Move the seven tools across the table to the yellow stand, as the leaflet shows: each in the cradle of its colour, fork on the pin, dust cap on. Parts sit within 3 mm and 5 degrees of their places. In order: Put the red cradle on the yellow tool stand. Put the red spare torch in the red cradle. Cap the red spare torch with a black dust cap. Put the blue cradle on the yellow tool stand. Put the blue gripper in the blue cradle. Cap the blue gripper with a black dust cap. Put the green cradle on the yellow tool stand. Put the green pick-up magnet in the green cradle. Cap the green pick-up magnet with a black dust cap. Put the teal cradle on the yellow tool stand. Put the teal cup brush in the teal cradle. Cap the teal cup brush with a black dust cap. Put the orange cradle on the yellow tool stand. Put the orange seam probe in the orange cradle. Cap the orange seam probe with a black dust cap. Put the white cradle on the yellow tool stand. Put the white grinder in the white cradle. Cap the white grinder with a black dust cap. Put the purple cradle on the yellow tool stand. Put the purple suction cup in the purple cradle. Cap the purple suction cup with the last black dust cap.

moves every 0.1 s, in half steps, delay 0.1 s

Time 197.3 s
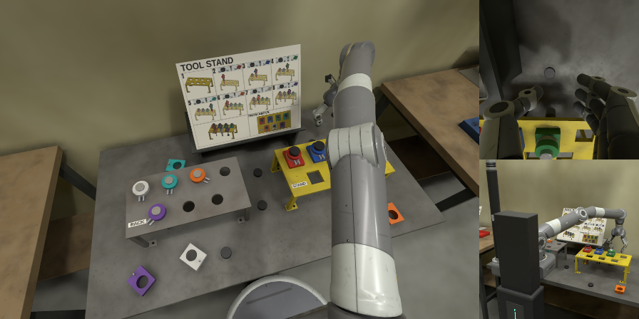C557 R588673407502600500597498523061t500457676i530541678m500541678r470541678e555595314

R496546498t500500501i500498500m500499500r500498500
R496544498503500499500t500504500m500497500r500498500
R497546497t500497501m500501500
R491544496t500498500m500501500
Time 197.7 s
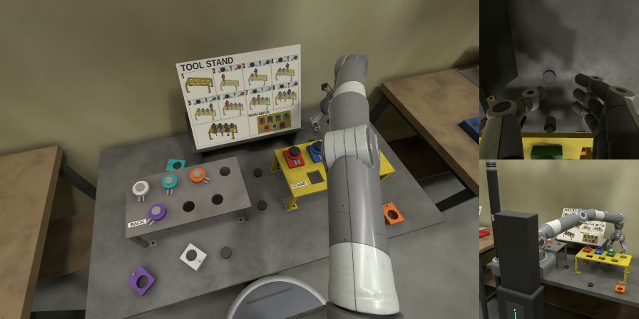C557 R588684407502600501597497524052t500462676i530537678m500537678r470538678e554598314

R486542496m500501500
R483540495500502500500e477508503
R481534494
R482530497
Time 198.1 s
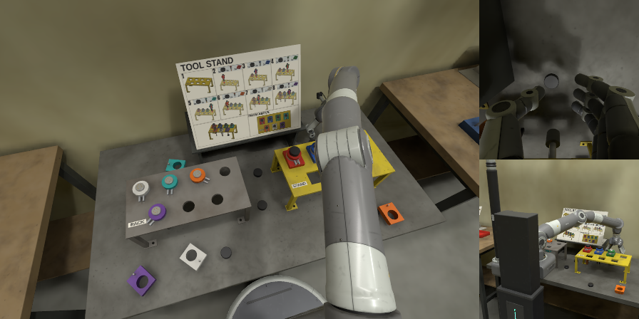C557 R585694405502600501597497523054t500461676i530537678m500538678r470538678e551600315

R488524497
R493516497
R494506498
hold
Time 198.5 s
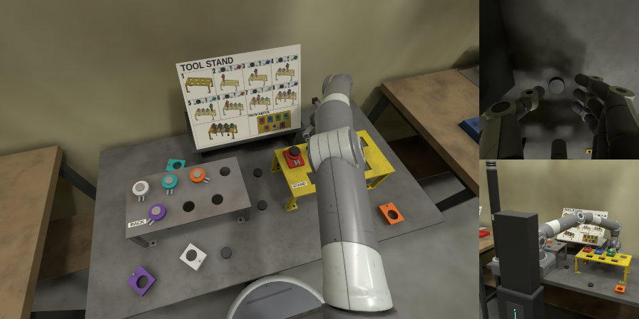C557 R582699405503600501597497523054t500461676i530537678m500538678r470538678e548601315

hold
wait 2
R500502500
R500506500
R498508499
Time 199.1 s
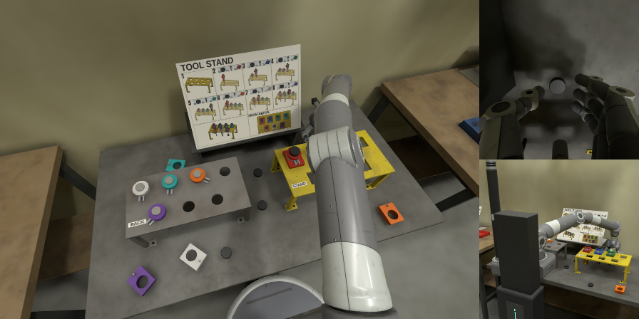C557 R582700405503600501597497523054t500461676i530537678m500538678r470538678e548601315

R498508499
R498508499
R498510499
R498510499
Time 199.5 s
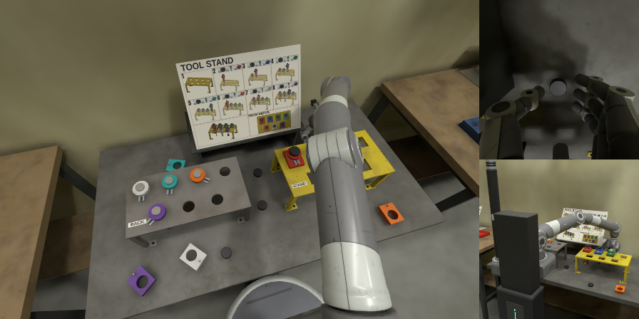C557 R582701405503600501597497523054t500461676i530537678m500538678r470538678e548602316

R498508499
R500508500
R500508500
R500508500
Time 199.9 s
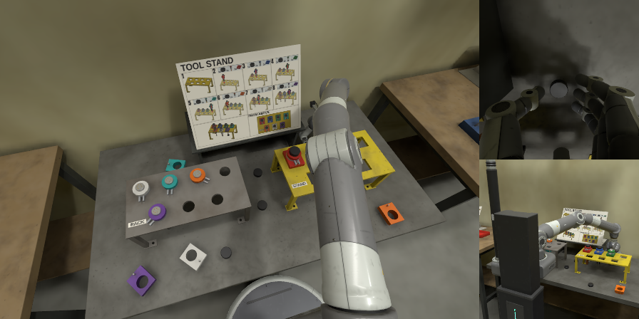C557 R581704404503600501597497523054t500460676i530537678m500538678r470538678e548603316

hold
R500504500
hold
R502504501
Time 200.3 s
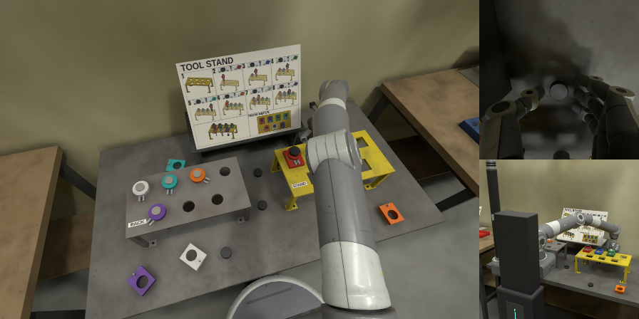C557 R581705405503600501597497523054t500461676i530537678m500538678r470538678e548604316

hold
R500502500
R500502500
R500504500
hold
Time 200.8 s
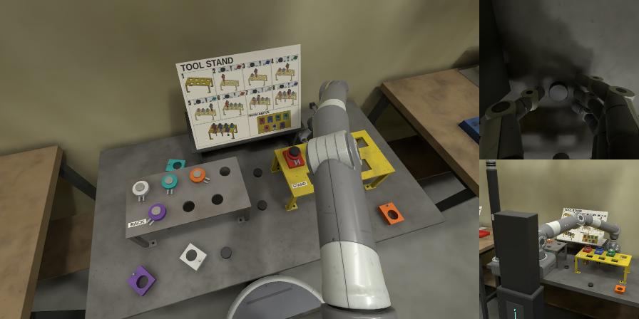C557 R581706405503600501597497523054t500461676i530537678m500538678r470538678e548605316

R500500500
hold
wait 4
Rt500504500i500496500m500496500r500496500
Rt500512500i500488500m500488500r500488500
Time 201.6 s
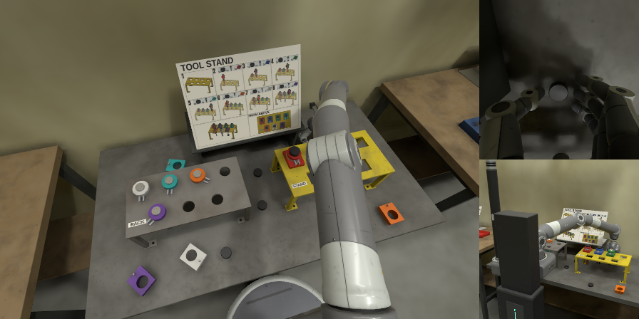C557 R582706405502600501597497523054t500461676i530537678m500538678r470538678e548605316

Rm500488500r500488500
R500500500500498500500t500512500i500489500m500488500r500489500
Rt500503500i500499500m500499500r500499500
Rt500504499i500500499m500498499r500499500
